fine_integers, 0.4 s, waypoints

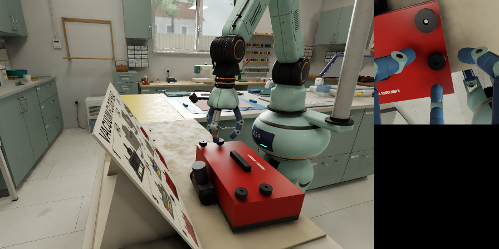R 406 188 120, 0 0 -100, -73 -68 0, 60, tips 0 -38 147, 33 19 146, -33 19 147. Base. Camera 690 705 353, -30 -90 -33, -95 31 2
40615,18763,12023,-28783,12512,5,5988,0,-3796,14652,3293,1882,14635,-3276,1913,14677,0,0,0

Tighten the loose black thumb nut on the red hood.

36898,18786,18812,-28793,12514,18,6051,0,-3806,14650,3299,1897,14629,-3340,1972,14698,-5,8,0
